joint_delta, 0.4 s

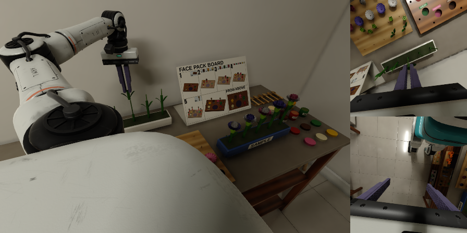R joints 100 42 -62 119 -65 115 -95, 331 -170 373, 0 0 -100, 0 100 0, 128. L joints 85 114 -80 70 -90 96 -150, 141 755 232, 0 0 -100, -96 28 0, 10. Torso joints 401. Base. Head 69 39. Camera 101 80 601, 28 73 -63, 93 -36 0

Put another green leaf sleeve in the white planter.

R501496499498500500502500 L501499478497507481498490
